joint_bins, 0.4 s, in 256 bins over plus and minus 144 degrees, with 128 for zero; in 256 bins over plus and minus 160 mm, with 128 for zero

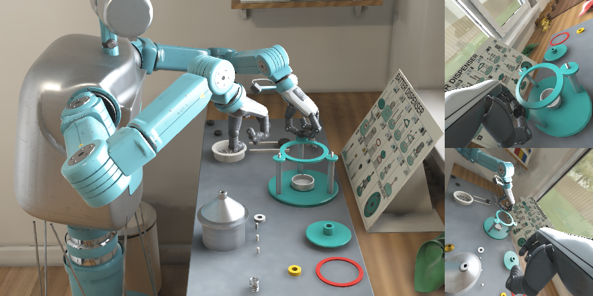R joints 121 79 -79 120 105 -76 5, 450 -291 273, 0 0 -100, 77 64 0, 13, tips 17 27 106, 17 67 108, 6 43 74. L joints 86 27 -65 96 58 -76 29, 598 62 128, -1 1 -100, -84 54 1, 10, tips 18 -28 106, 18 -63 107, 6 -43 72. Torso joints 199. Base. Camera 437 -1473 865, -3 89 -45, 100 2 -3

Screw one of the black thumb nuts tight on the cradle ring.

128 128 128 128 128 128 128 36 128 128 128 128 128 128 128 128 128 129 123 132 108 154 125 73 0 128 127 128 128 130 128 128 128 124 128 128 128 128
